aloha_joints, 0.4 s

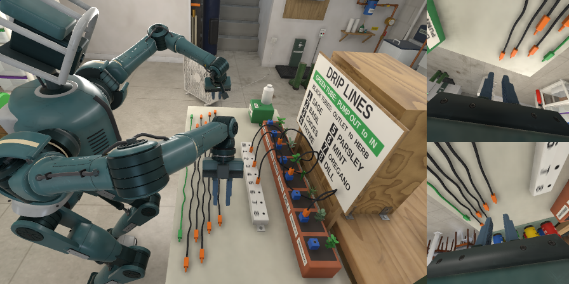R joints 116 18 -119 89 -80 100 -26, 487 -177 887, 2 -52 -85, 100 -4 4, 24. L joints 125 50 -129 95 -93 95 -47, 483 400 905, 2 49 -87, -99 -9 -7, 19. Torso joints 251. Base. Camera 429 -582 1435, 4 77 -64, 100 -1 6
[2.190, 0.867, -2.251, 1.666, -1.621, 1.666, -0.816, 0.17, 2.017, 0.317, -2.071, 1.546, -1.400, 1.738, -0.450, 0.22, 0.251, 0.000, 0.000, 0.000]

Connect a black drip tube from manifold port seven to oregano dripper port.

[2.065, 0.858, -2.242, 1.676, -1.737, 1.668, -0.839, 0.17, 1.965, 0.273, -2.107, 1.526, -1.433, 1.737, -0.476, 0.19, 0.251, 0.000, 0.000, 0.000]
